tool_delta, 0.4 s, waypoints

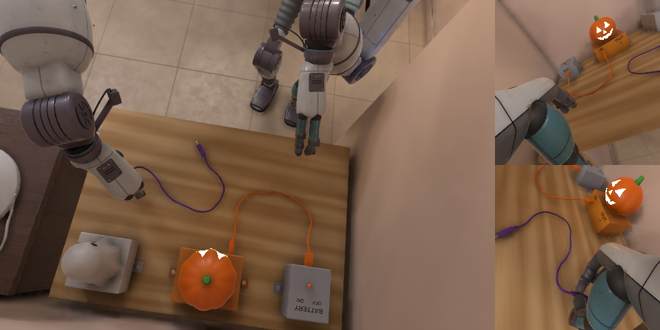R -223 754 199, -20 96 17, 62 26 -74, 0, tips 24 44 132, 27 69 135, 9 56 78. L 194 730 343, 1 99 -17, -6 17 98, 119, tips 21 14 152, 30 -130 154, 6 -130 154. Base. Camera 793, 8 95 30, 100 -9 0

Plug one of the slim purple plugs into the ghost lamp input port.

R477524497504482444501t501512495i502488493m500499501 L500500500500500500500 B500500500
